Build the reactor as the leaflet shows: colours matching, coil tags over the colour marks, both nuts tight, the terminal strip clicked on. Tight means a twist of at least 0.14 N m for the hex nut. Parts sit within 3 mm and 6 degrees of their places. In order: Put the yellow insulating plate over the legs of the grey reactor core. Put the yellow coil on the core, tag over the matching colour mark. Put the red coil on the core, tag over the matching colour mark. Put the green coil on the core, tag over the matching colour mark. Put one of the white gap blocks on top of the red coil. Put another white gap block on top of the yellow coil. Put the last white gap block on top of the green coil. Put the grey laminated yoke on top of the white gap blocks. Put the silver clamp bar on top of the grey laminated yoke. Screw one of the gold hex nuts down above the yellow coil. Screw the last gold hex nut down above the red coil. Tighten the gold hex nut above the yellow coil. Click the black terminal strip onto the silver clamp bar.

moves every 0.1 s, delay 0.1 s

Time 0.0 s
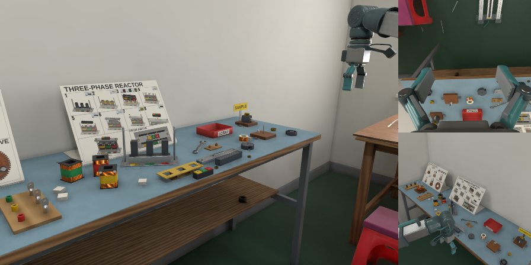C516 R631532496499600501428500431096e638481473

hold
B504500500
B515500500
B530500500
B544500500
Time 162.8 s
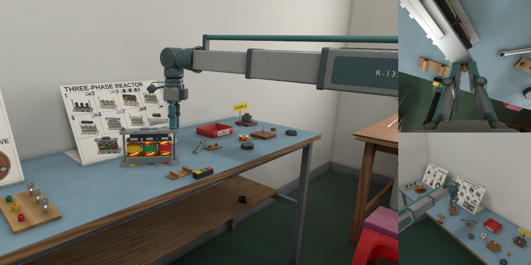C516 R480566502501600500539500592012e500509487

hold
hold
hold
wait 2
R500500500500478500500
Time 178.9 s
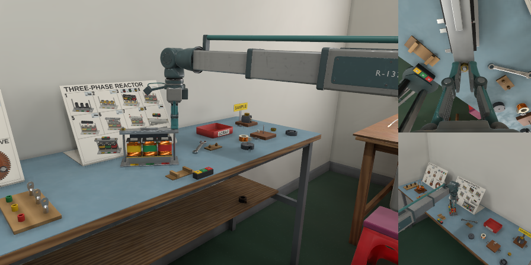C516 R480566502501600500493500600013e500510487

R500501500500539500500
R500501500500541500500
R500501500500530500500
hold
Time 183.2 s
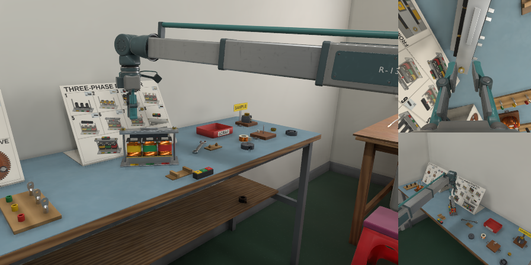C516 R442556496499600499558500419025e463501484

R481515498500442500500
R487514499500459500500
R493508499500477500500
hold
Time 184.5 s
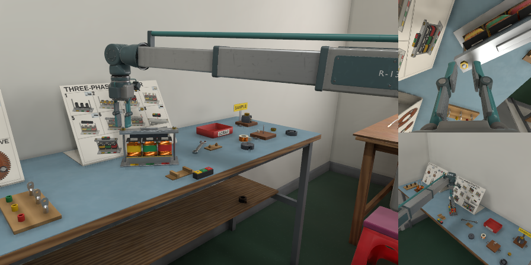C516 R436565495500600499595500469025e458509483

R500503499
hold
R500500500500500500475
hold
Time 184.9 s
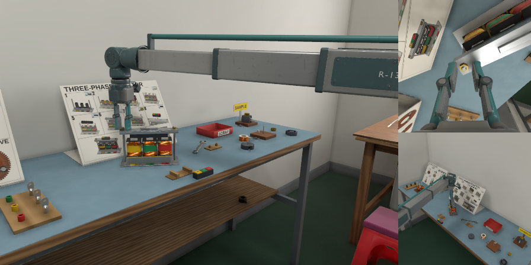C516 R436566495500600499595500469025e458510483

hold
hold
R501500500
hold
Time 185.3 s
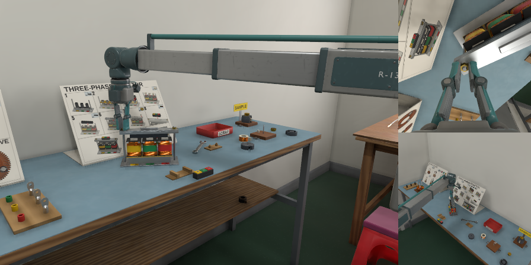C516 R436566495500600499595500469013e458510483

hold
hold
R501500500500523500500
R500500499500546500500
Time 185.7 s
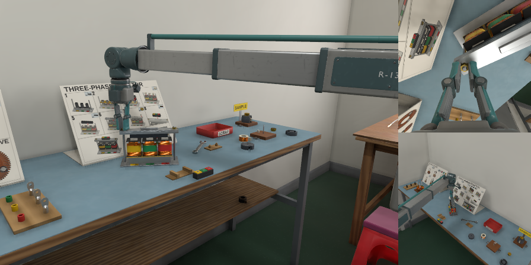C516 R436566495500600499593500464012e458510483

R501501499500565500500
R501501499500568500500
R501501499500551500500
R501501499500530500500
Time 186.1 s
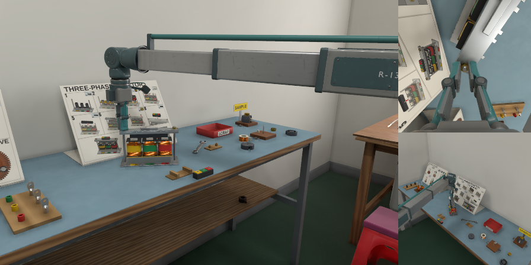C516 R436566495499600500550501414012e458510483

hold
hold
hold
hold
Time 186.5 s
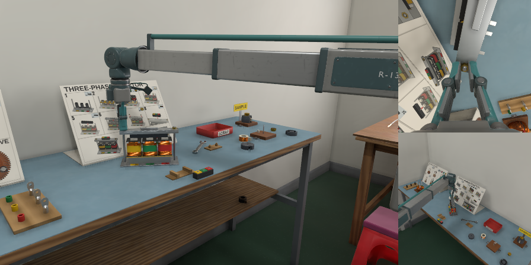C516 R436566495499600500541501409012e458510483

R502501499499524500500
R502501499499547500500
R502501499499565500500
R502501498499568500500
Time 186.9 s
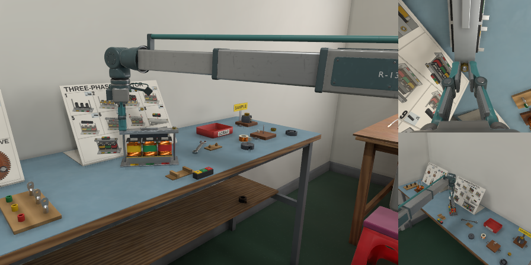C516 R436566495498600501504501400012e458510483

R502500498499551500500
R502500498499530499500
hold
hold
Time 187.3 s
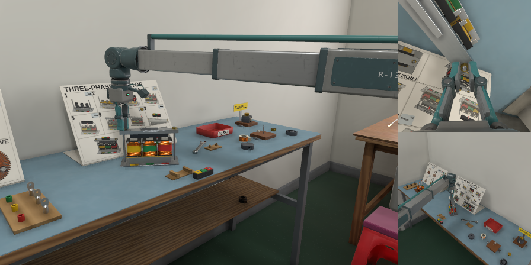C516 R436566495499600501461500408012e458510483

hold
hold
R502500498500524500500
R502500498500548500500
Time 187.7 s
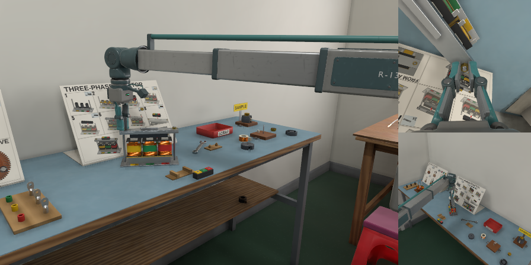C516 R436566495499600501456500410012e458510483

R502500498500566500500
R502500497499569500500
R501500497499552500500
hold
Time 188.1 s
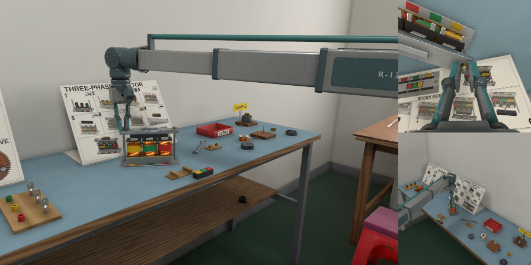C516 R436566495499600502409500458014e458510483

hold
hold
hold
hold
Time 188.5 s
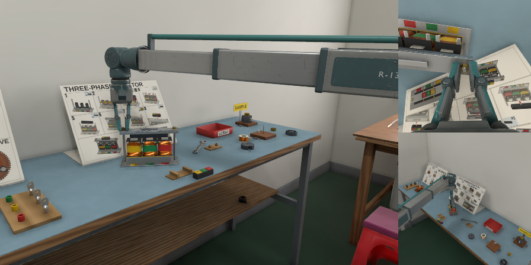C516 R436566495499600502405500467014e458510483

R500500499499515500500
R500500499499526500500
R500500499500525500500
R500500499500516500500
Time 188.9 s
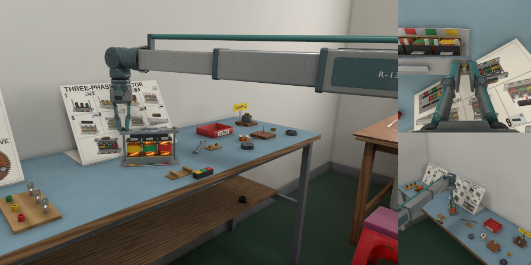C516 R436566495499600501401500486014e458510483

hold
R500500500
hold
hold
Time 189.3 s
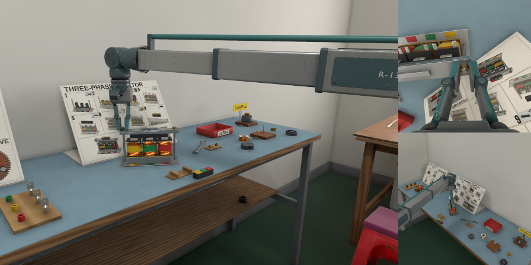C516 R436566495500600501400500492014e458510482

R500500500500500500514
R500500500500500500509
hold
hold
hold
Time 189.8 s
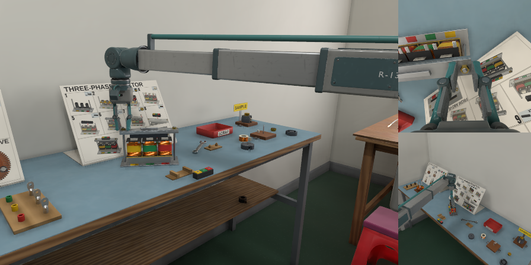C516 R436566495500600501400500492023e458510483

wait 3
R503487501500501500525
R509475499500503500500
R526474493500507500500
R543482485500511500500
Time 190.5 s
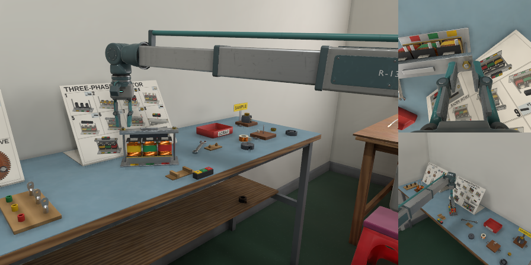C516 R439560494500600501400500495034e461505482

R556493479500515500500
R561500477500519500500
R564506477500521500500
R566510479500523500500
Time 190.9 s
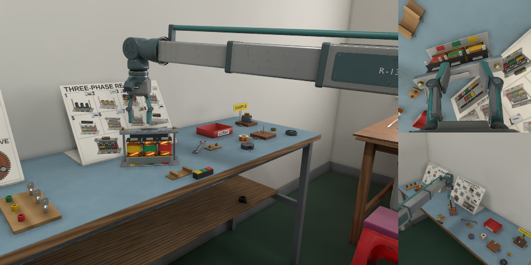C516 R458559487499600501401499515048e479504475

R566515480500524500500
R565518480500524500500
R562521479500524500500
R559523479500524500500
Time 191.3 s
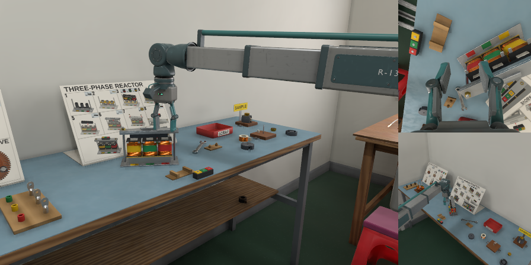C516 R479565481499600502409499540048e501509467

R558527479500524499500
R558530480499523499500
R554533481500521500500
R548536483500518500500
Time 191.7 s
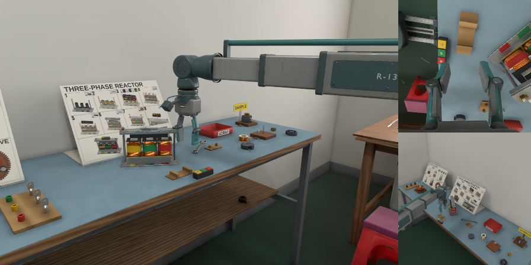C516 R498574474500600501422499563048e519517460

R535536488500513500500
R523534493500509500500
R512524497500506500500
hold
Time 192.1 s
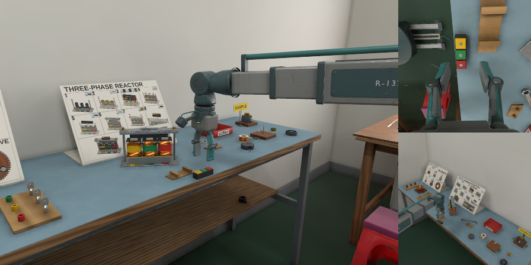C516 R507585471500600501431499572048e528526457

hold
hold
hold
R500509499
R500517497
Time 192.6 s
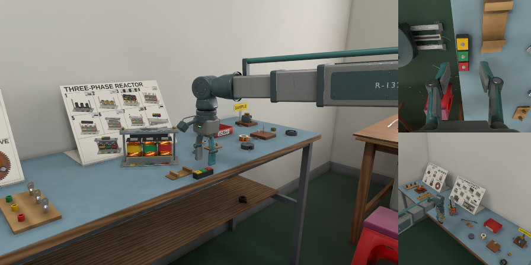C516 R508586471500600501432499573048e528527457

R500522496
R500521496
R500515498
R500510499
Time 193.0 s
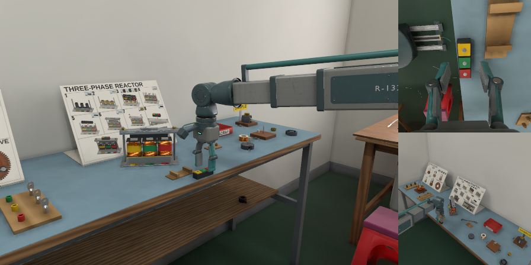C516 R507593470500600501432499573048e528533456

R500505500
hold
hold
R500500500500500500461
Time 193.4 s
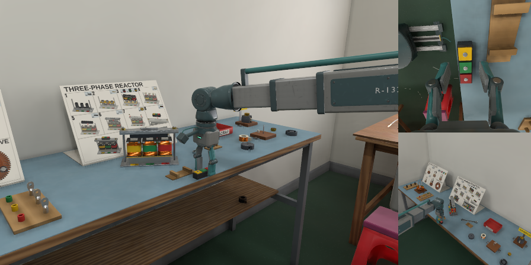C516 R508595469500600501432499573048e528534456

hold
hold
hold
hold
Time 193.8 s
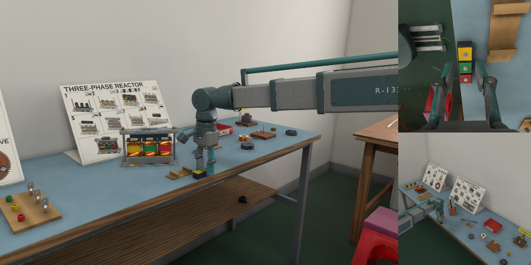C516 R508595469500600501432499573023e528534456

hold
hold
hold
hold
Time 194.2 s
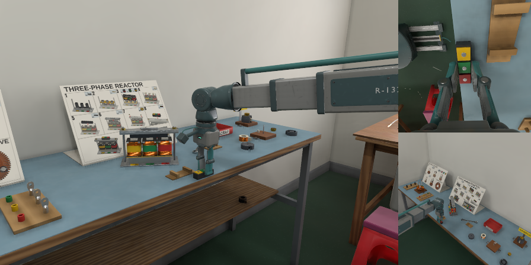C516 R508595469500600501432499573021e528534456

hold
R500490500
R500479499
R500468500
R500464500
R499472501
